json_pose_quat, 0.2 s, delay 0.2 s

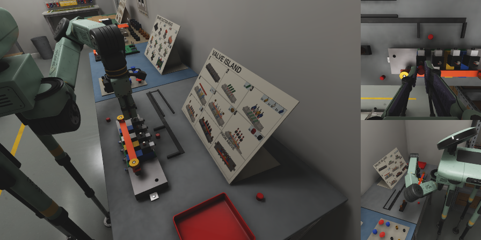R 446 -30 134, 0 1 -100, 0 -100 -1, 16. Base. Camera 426 -585 517, 27 72 -64, 91 -40 -6
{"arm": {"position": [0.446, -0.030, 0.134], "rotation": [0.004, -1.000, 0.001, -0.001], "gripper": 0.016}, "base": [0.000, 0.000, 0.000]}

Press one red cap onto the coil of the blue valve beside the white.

{"arm": {"position": [0.449, -0.030, 0.133], "rotation": [0.002, -1.000, 0.001, -0.001], "gripper": 0.010}}
